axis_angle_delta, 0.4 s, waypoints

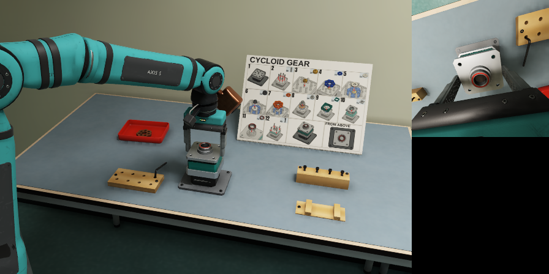R 543 -391 112, 0 0 -100, 11 99 0, 92. Camera -499 -557 749, 86 14 -49, 15 -99 -1

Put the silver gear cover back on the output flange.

position: 0.0 -0.1 -0.3; gripper: 7.5
